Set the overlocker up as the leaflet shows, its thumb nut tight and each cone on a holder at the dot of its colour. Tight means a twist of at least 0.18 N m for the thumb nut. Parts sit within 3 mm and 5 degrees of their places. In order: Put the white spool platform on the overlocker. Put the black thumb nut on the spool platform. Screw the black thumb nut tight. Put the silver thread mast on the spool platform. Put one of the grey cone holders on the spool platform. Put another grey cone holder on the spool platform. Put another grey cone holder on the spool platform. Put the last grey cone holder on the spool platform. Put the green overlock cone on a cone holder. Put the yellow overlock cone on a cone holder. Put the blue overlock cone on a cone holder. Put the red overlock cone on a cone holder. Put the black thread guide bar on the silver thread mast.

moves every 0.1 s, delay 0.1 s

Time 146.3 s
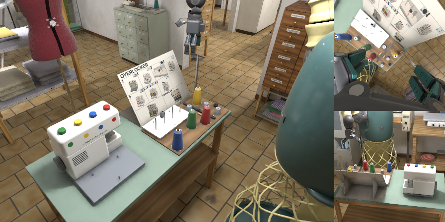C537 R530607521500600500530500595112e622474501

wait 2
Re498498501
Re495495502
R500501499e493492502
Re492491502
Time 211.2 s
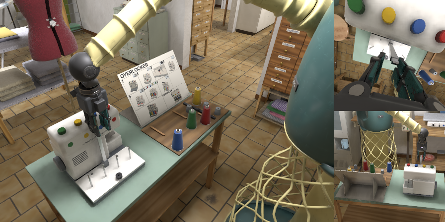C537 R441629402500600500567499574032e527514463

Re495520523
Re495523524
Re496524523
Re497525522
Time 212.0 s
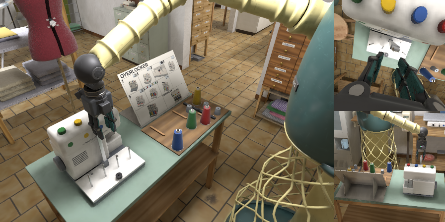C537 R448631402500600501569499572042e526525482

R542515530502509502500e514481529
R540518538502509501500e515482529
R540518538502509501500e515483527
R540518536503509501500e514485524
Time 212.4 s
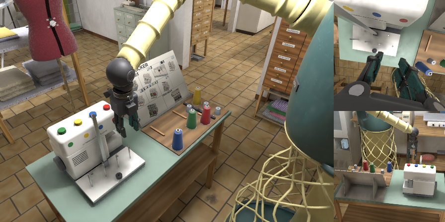C537 R466638415497600505578499563042e533516494

R541518535503509501500e514485521
R540519535502509501500e513487518
R540519536502509501500e513489518
R539517536503509500500e512490517
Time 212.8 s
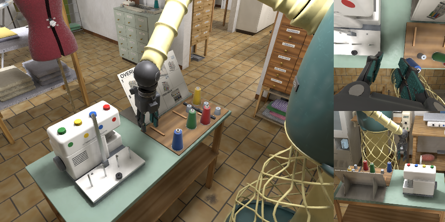C537 R484646430495600508585500552042e539510502

R538516536503509500500e512491516
R537517536503509501500e512492516
R538518538503509501500e512494517
R538518538503509501500e511496517
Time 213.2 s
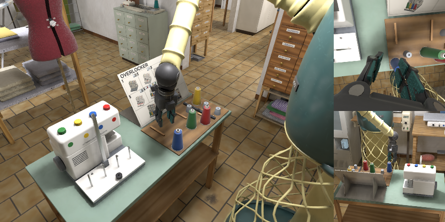C537 R500654446495599513592500540042e544507510

R535522535502508501500e507503515
R524534523502505501500e496517508
R513543510501503500500e486530499
R505541503e484531495
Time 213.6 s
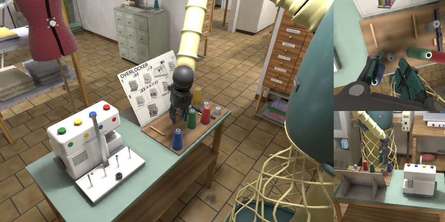C537 R513666459494599516595500531042e543514514

R501530500e487524494
R501514499e493513496
Re498504499
hold
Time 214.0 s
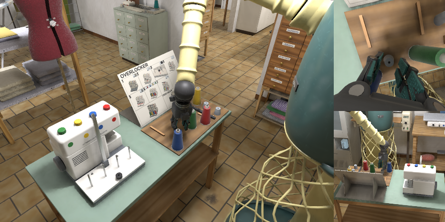C537 R514677459495599516595500530042e540520512

hold
R500509500
R500516500501501500500
R500519500
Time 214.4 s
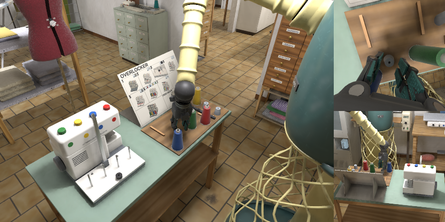C537 R514679459495599516595500530042e538523511

R499518500
R501514500
R501508500500500501480
R501503499
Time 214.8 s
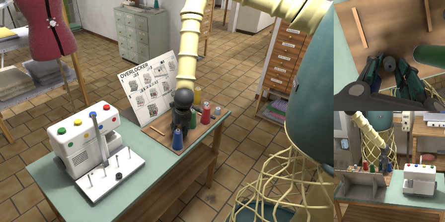C537 R514686459495598517596500529042e536528510

hold
hold
R500497500
R500490500500500500492e504493503
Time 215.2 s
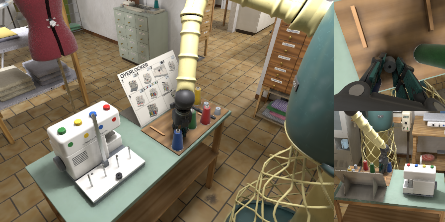C537 R514686459494598517596500529028e536528510

R500482500e507487505
R501478500
R500478500
R500487499
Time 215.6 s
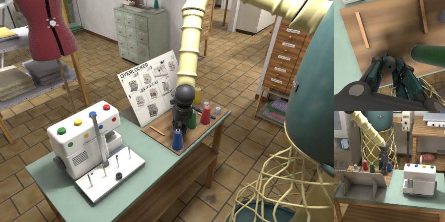C537 R514679459494598517596500529028e539521512

hold
hold
R500500500
R500498500
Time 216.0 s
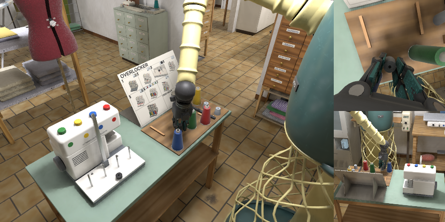C537 R514677459495598517596500529028e540520512

R500488498
R498476496500499500500
R490464489500498500500e509474497
R480460481500497500500e507475492
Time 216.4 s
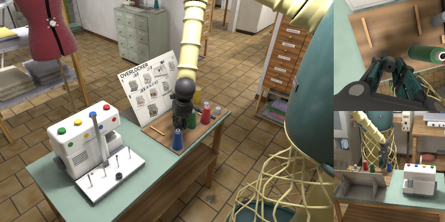C537 R513672458494598517595501530028e541515511

R469470473500495499500e498485483
R463484468500493499500e489499477
R459494465500493500500e484508475
R458497465500493501500e483512474
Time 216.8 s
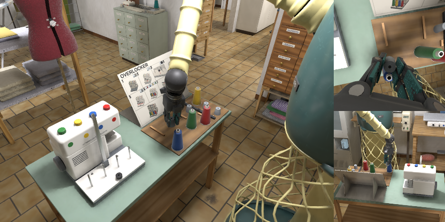C537 R499659446494598517592499538028e539510502

R460498464500493501500e483513474
R459498463500493501500e483515473
R458498463500493501500e484516473
R458499464500493501500e485518473
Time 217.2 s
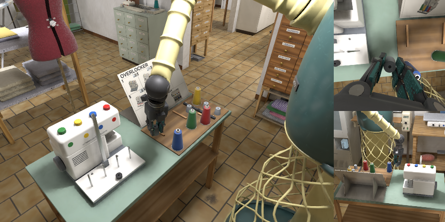C537 R481658430492598516588499547027e531517491

R459499465500493502500e485520473
R460500464500493501500e486520472
R460499465500493501500e487520471
R458499466500492501500e488521471
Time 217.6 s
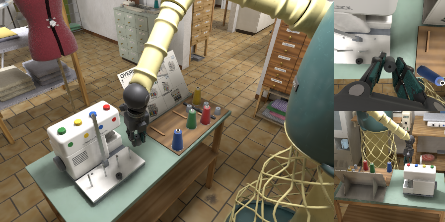C537 R464657415490598515583499556027e525526479

R459498466500493502500e489522471
R459497465500493502500e490523469
R460498464500493501500e491525466
R458499464500493501500e491529462
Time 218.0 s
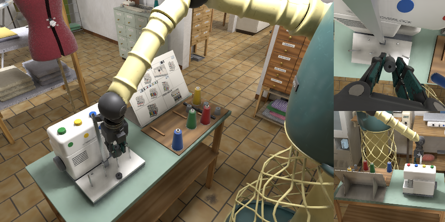C537 R446656400488598514576500565027e520537465

R458500464500493502500e493530461
R462501466500493502500e495530461
R473508476500495502500
R484514487500497502500
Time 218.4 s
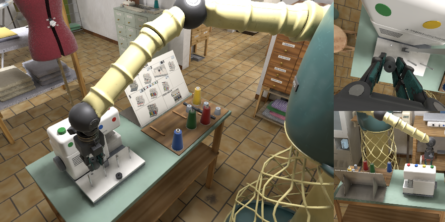C537 R429657385487598513569500572027e518550449

R493511496
R498504500
hold
hold
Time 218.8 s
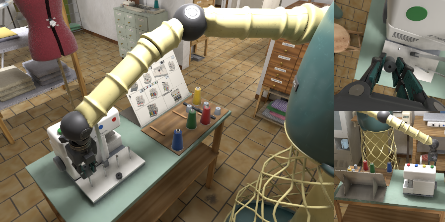C537 R426660383485598513568501573027e518553447

R500502501500500499500
R499504501499499498500
R500505501
R501505501
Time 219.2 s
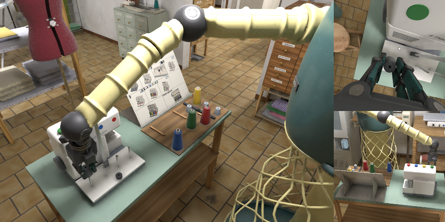C537 R426662384487598512568500574027e518555447

R501504500
R501504500
R500503500
R500502500
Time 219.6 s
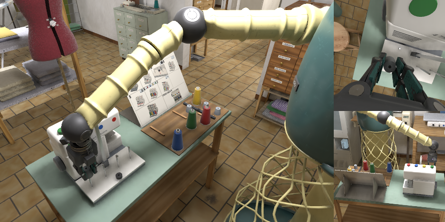C537 R426664384486598512568501574027e518556447

hold
hold
R500508500
R500518499
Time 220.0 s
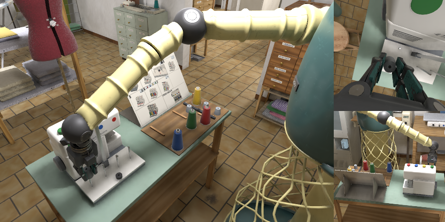C537 R426664384487598512568501574027e518557446

R501525499
R502528500e500523498
R501526500e500522496
R501523500e500520495
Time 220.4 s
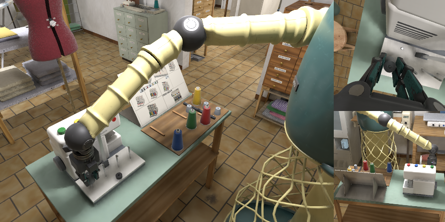C537 R426675384487598512568500574027e518565444

R501516500e500513495
R501510500500500500515
hold
R500501501
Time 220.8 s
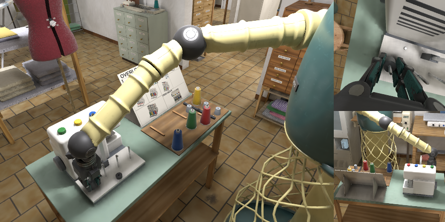C537 R426681384487598512568500574041e518569443

hold
R500500500
hold
hold
R500488500
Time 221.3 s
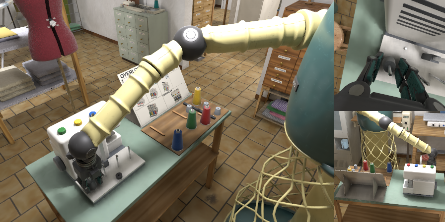C537 R426681384487598512568500574042e518569443

R500474500
R501459501e498470512
R504451503e499464516
R510449509e501456523
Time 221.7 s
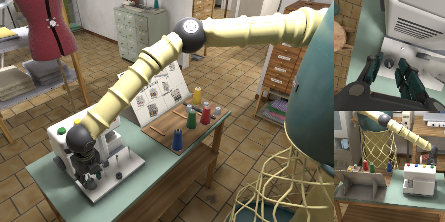C537 R427669384486598512568501574042e518557447

R518454514e503453528
R528464523e505455537
R536477530e508459542
R540488536e510465544
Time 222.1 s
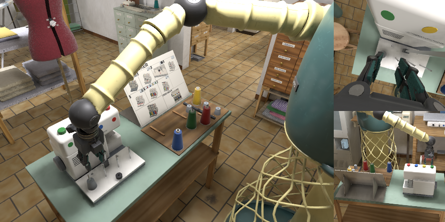C537 R436651391486598512568501574042e520537462

R542496538e511471542
R542501537e512475539
R542502536e513477536
R543502536e514479535
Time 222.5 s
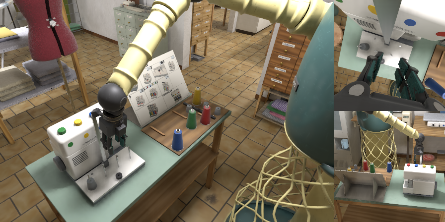C537 R454650407486598511567501574042e526524479

R543502537e515481535
R542502537e516482533
R542504536e516484531
R542505536e517486531
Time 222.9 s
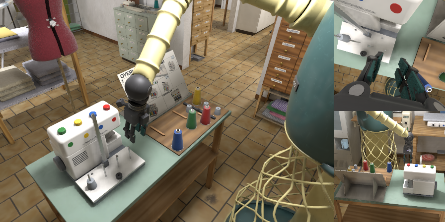C537 R472651422486598511567501574042e533516494

R541505535e517487529
R542505536e518488528
R543504536e519488528
R542504535e519490528
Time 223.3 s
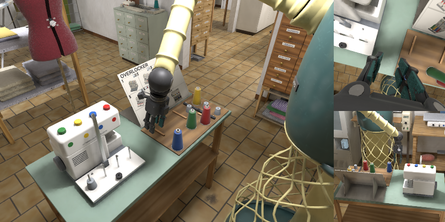C537 R490653437486598511567501574042e541510506

R540505534e519492528
R541505535e521492529
R544505536e523494530
R544502535e525494531
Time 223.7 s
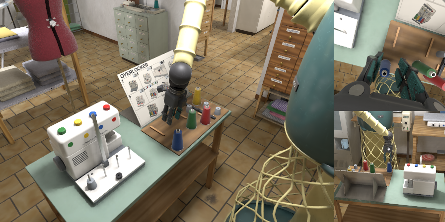C537 R508655453486598511567501574042e550506519

R543500535501500499500e526495530
R541501534e527496531
R540502533e528498531
R541504533e530501532
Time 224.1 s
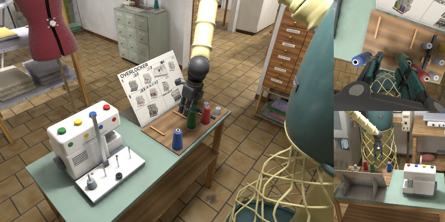C537 R526655467486598512567501574042e563505533

R542505534
R541504535
R540502535
R541502535
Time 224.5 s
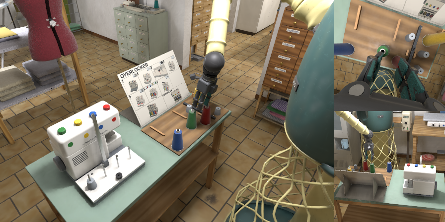C537 R544657483487598511567501574042e579506548

R540504534
R541509534
R540515533
R533527527
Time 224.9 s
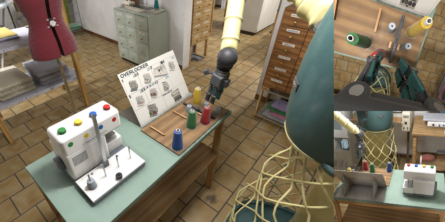C537 R562660497486598511567501574042e601511562

R524537520
R512537511e498533512
R503529504e489526504
R500516500e492516502
